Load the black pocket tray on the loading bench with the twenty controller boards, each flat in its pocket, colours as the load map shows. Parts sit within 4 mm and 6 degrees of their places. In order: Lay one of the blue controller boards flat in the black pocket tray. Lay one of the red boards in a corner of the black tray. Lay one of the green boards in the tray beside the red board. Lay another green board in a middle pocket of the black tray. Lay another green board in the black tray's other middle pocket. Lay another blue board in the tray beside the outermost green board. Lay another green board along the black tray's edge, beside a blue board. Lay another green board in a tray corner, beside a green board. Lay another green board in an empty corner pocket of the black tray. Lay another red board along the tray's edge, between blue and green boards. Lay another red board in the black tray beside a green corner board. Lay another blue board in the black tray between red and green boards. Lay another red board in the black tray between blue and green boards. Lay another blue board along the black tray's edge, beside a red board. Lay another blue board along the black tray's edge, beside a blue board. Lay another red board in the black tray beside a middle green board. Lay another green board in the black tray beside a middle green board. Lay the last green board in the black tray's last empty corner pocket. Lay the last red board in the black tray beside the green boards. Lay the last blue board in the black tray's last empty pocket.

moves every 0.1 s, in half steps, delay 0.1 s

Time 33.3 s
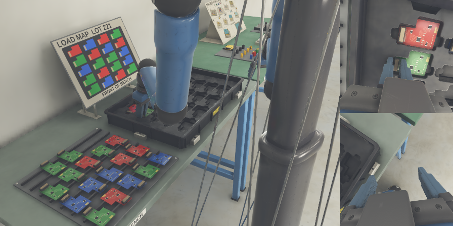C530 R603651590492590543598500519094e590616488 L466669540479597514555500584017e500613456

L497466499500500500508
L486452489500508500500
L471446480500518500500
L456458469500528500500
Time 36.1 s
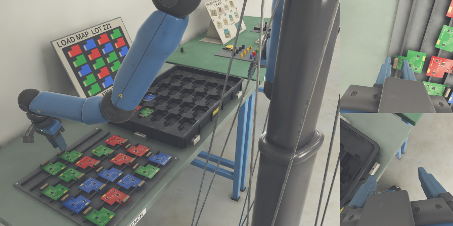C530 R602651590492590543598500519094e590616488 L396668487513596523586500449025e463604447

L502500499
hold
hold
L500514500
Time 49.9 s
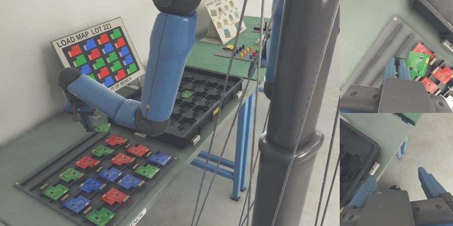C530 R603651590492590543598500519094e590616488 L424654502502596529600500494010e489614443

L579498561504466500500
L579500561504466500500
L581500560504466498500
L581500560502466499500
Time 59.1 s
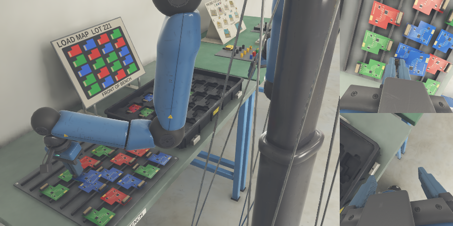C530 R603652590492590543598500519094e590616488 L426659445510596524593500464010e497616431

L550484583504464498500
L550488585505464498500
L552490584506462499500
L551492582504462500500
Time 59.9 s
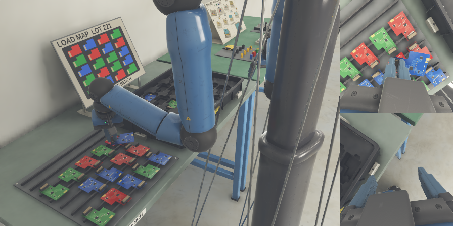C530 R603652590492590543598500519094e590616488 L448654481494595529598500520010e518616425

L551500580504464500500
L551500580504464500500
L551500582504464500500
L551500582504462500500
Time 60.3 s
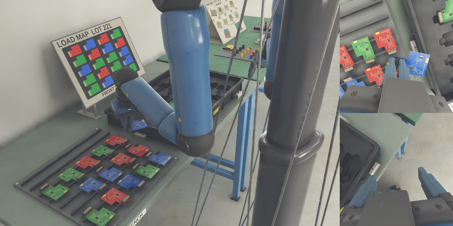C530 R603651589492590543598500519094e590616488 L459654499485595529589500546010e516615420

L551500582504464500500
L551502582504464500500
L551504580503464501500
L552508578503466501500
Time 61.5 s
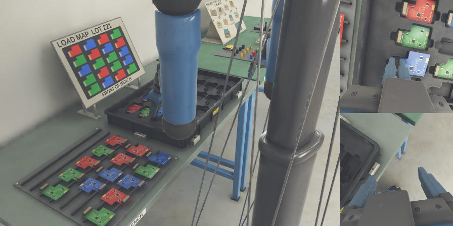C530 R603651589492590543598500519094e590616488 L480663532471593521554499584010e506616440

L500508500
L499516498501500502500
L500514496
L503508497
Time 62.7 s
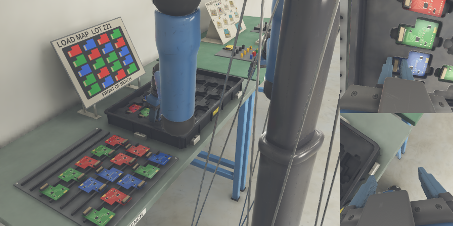C530 R603652590492590543598500519094e590616488 L481669531478597514555500584019e505616444

hold
hold
hold
hold
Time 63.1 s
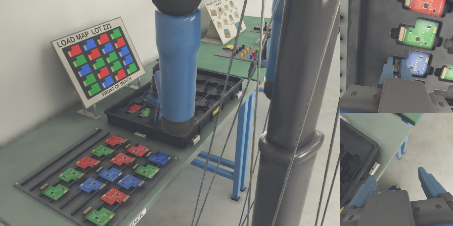C530 R603651590492590543598500519094e590616488 L481669531478597514555500584017e505616444

hold
L499484498
L498468496500500500508
L488454488500506500500
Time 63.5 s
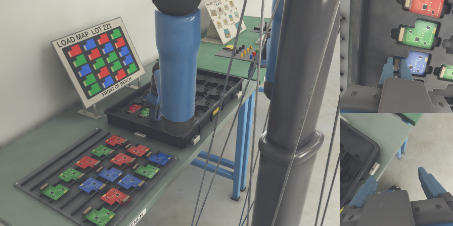C530 R603651590492590543598500519094e590616488 L480666531478597514555500584017e505616444

L474448475498514501500
L454458455498524501500
L439474440500530500500
L433488431500534500500
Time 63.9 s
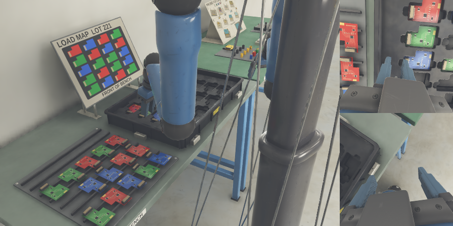C530 R603652590492590543598500519094e590616488 L473657524480597517566501575025e505616440

L432498429500536500500
L433500431500536500500
L433500433498534501500
L433500433499534503500
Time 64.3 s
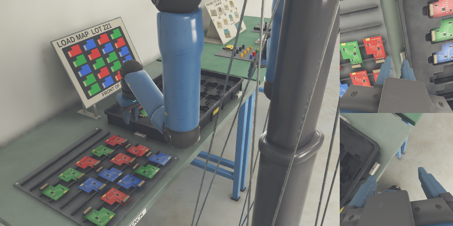C530 R603651589492590543598500519094e590616488 L458656508486597522584499555025e508617430

L433500431499536503500
L432502429498536501500
L432502429500534500500
L433502431500534500500
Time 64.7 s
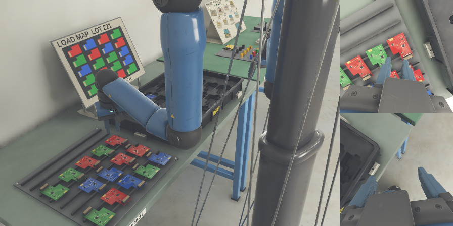C530 R603652590491590543598500519094e590616488 L443656493492596525595500530025e509617429

L433502431498536501500
L432504429498536501500
L432506429498536501500
L432508429498536501500
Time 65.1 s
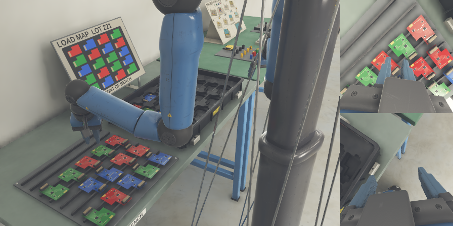C530 R603652590492590543598500519094e590616488 L428657477499596527600500503025e503616433

L434510429498534501500
L433514427498534501500
L431516428498536501500
L432518429498536501500
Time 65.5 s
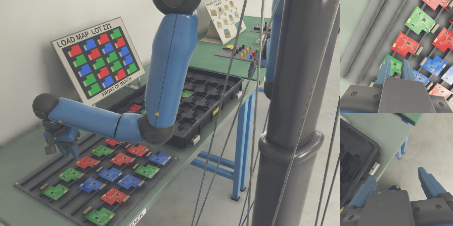C530 R603651590491590543598500519094e590616488 L414660461506596526597500477025e490615434

L434522430498534501500
L442526438498530501500
L453526448498526501500
L467520464498518501500
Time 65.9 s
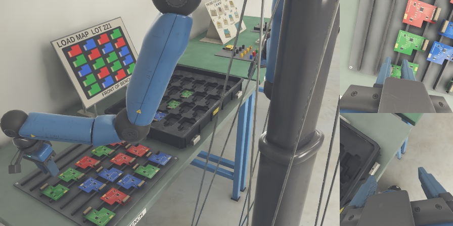C530 R602651590492590543598500519094e590616488 L400665446513596523588500453025e474610432

L479514477499510503500
L491508489
L497502499498502501500
hold
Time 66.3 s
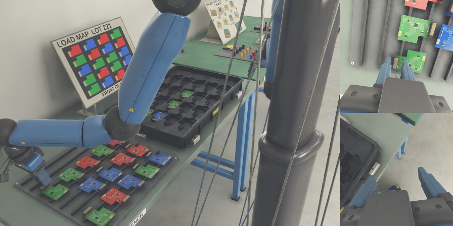C530 R603651590492590543598500519094e590616488 L396668442514597522585500447025e468608430

L500498500
L500502500
L500514500
L500524500
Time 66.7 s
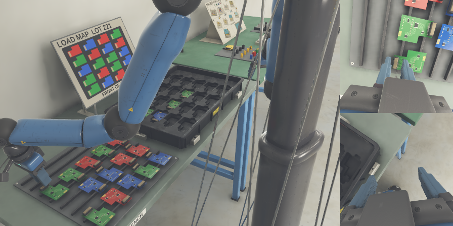C530 R603651590492590543598500519094e590616488 L396668442514597522585500447025e468608430

L500520500
L500512500
L500506500
hold
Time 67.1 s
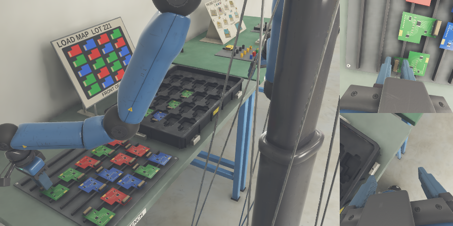C530 R603651590492590543598500519094e590616488 L396672442514597522585500447025e468608430

hold
L500500500500500500475
hold
hold
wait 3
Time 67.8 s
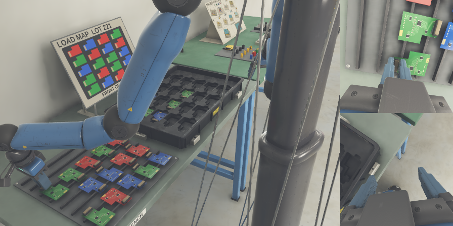C530 R603651590492590543598500519094e590616488 L396673442514597522585500447014e468608430

hold
hold
L502484499
L505466502500498500500
L520456515502492499500
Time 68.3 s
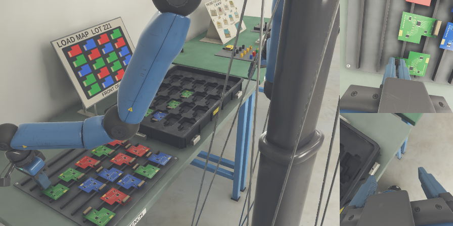C530 R603651590492590543598500519094e590616488 L396671442514597522585500447010e468608430

L536452532502484499500
L557458549502474499500
L572466560503468497500
L578472564503466497500
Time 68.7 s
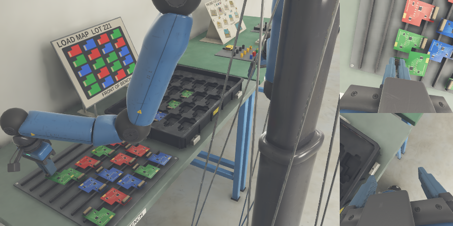C530 R602651589492590543598500519094e590616488 L404662449511597524591500458010e477611432

L579478566504464498500
L580484568504464498500
L580488568504464498500
L581490565504464498500
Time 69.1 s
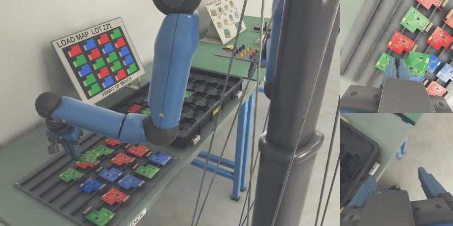C530 R603652590492590543598500519094e590616488 L421656463504596527599500483010e495616433

L581492565504464498500
L579496566504464498500
L579498566504464500500
L578498564504464500500
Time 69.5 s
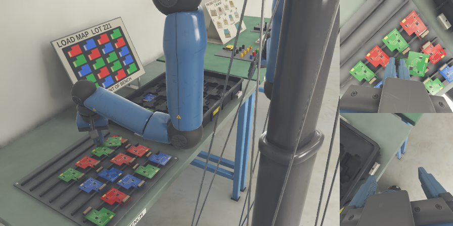C530 R603652590492590543598500519094e590616488 L439655478497596529599500511010e511616429

L580498563504464500500
L580500563504464500500
L581500565504464500500
L581500565504464500500
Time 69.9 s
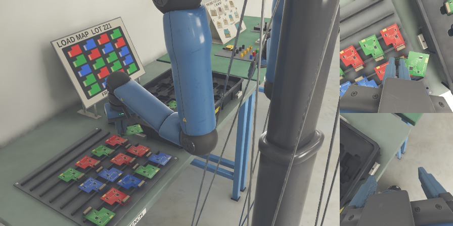C530 R603651590492590543598500519094e590616488 L456654492488595529592500538010e519615420

L580500563504464500500
L580500563504464498500
L579500566504464498500
L581506565503464501500
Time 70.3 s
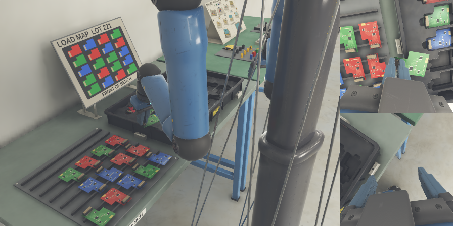C530 R603651589492590543598500519094e590616488 L474654506479594527578500562010e512615416

L579512561503466501500
L566524552502472499500
L550536539502478499500
L530536524502486499500
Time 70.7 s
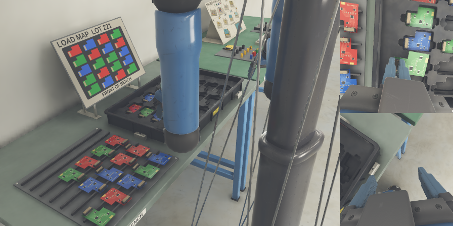C530 R603652590492590543598500519094e590616488 L490657519472593522560499580010e507617427

L516528511500494500500
L506514504500498500500
L503504501
hold
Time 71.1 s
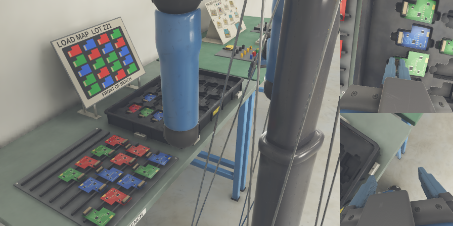C530 R603651590492590543598500519094e590616488 L494663522470593520554499584010e507617431

hold
L500496500503500503500
L500494500505500507500
L500498500506500508500
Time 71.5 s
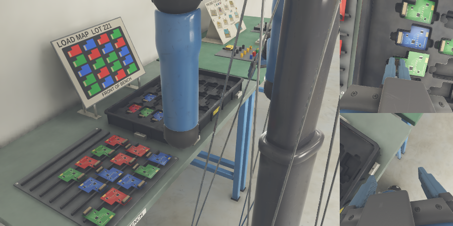C530 R603652590492590543598500519094e590616488 L495663522469592522555499584010e507617430

L502500499505500507500
hold
hold
hold
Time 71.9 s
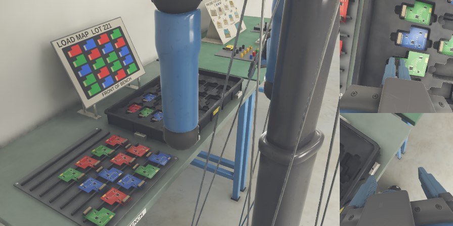C530 R603651589492590543598500519094e590616488 L495663522465591524555498584010e507617429

L498510501
L499518498
L501514497
L501508497
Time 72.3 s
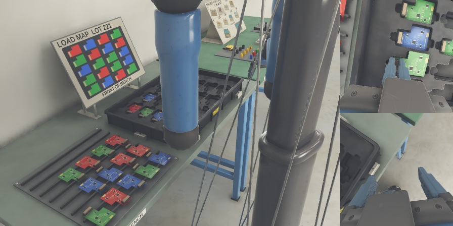C530 R603652590492590543598500519094e590616488 L495665522465591524554499584010e507617429

L502506499
L504506498
L502510499494500492500
L498514501486500482510
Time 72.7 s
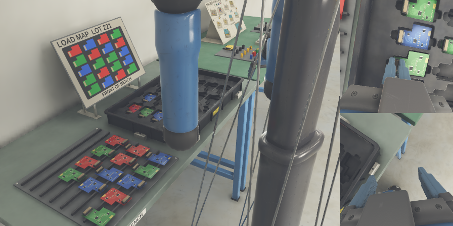C530 R603651590492590543598500519094e590616488 L495667522466591524554498584010e507617428

L498510501488502488507
hold
hold
hold
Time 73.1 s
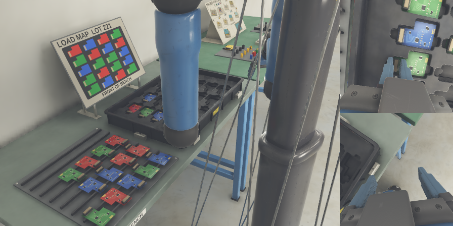C530 R603652590492590543598500519094e590616488 L495669522473594518555500584020e507617432

hold
hold
hold
L500486500
L497468499499500498508
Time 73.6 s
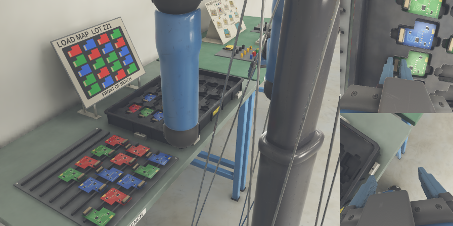C530 R603651590492590543598500519094e590616488 L495669522473594518555500584017e507617432

L487452499499506498500
L473444494500516500500
L459458481500526500500
L446478467498532501500
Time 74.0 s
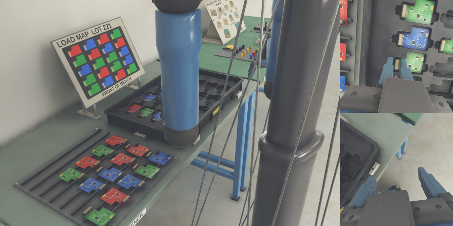C530 R603652590492590543598500519094e590616488 L492659522475595520560500580024e507617431

L438490458497534499500
L433496453499534498500
L430500445500534500500
L428500440498536501500
